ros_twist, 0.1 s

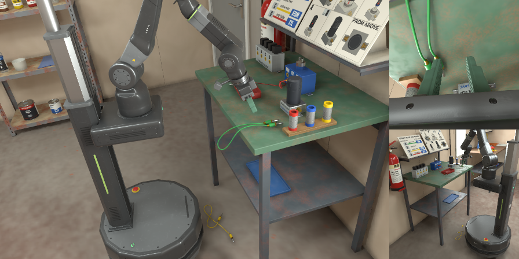R 534 -190 928, 34 -1 -94, 4 100 0, 34. Base. Camera 249 -1279 1570, 4 84 -54, 99 -12 -11

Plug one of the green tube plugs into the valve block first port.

twist: {linear: {x: 0.000, y: 0.000, z: 0.000}, angular: {x: 0.00, y: 0.00, z: 0.00}}
gripper: {position: 0.033}
cmd_vel: {linear: {x: 0.000, y: 0.000}, angular: {z: 0.00}}
